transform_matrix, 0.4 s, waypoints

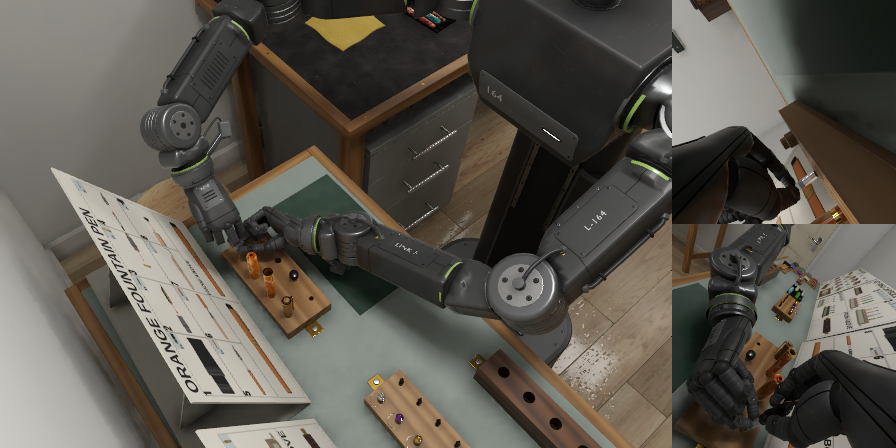R 569 -198 104, -6 -1 -100, 9 100 -2, 7, tips 13 29 104, 20 49 105, 5 49 105, -8 34 55, -18 33 50. L 557 -196 54, 94 -25 -24, 26 97 1, 0, tips 13 -34 103, 14 -45 104, 6 -37 58, -8 -34 52, -18 -34 47. Base. Camera 791 344 917, -37 -45 -81, -78 63 0
right matrix: -0.994 0.090 -0.061 0.569 0.091 0.996 -0.013 -0.198 0.060 -0.019 -0.998 0.104; gripper: 0.007; thumb: 0.013 0.029 0.104; index: 0.020 0.049 0.105; middle: 0.005 0.049 0.105; ring: -0.008 0.034 0.055; little: -0.018 0.033 0.050
left matrix: -0.233 0.258 0.938 0.557 0.068 0.966 -0.249 -0.196 -0.970 0.005 -0.243 0.054; gripper: 0.000; thumb: 0.013 -0.034 0.103; index: 0.014 -0.045 0.104; middle: 0.006 -0.037 0.058; ring: -0.008 -0.034 0.052; little: -0.018 -0.034 0.047
base: 0.000 0.000 0.000

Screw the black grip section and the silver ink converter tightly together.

right matrix: -0.687 0.723 -0.068 0.569 0.726 0.687 -0.021 -0.198 0.031 -0.064 -0.997 0.104; gripper: 0.000; thumb: 0.013 0.039 0.101; index: 0.020 0.044 0.104; middle: 0.005 0.044 0.103; ring: -0.008 0.034 0.052; little: -0.017 0.033 0.046
left matrix: -0.221 0.257 0.941 0.558 0.057 0.966 -0.251 -0.195 -0.974 -0.002 -0.228 0.054; thumb: 0.013 -0.039 0.102; index: 0.015 -0.040 0.103; middle: 0.006 -0.037 0.057; ring: -0.008 -0.035 0.051
